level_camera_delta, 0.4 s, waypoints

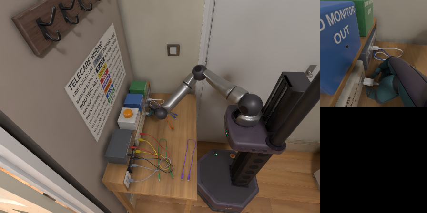R -149 1007 870, -57 81 14, 24 0 97, 15, tips 14 26 124, 15 68 126, 6 43 74, -10 40 66, -21 39 60. Base. Camera 1845, -5 73 68, 100 6 0

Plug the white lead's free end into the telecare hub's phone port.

R500500500500500500489t501507501i501489500m500500500r500500499l500500500 B500500500
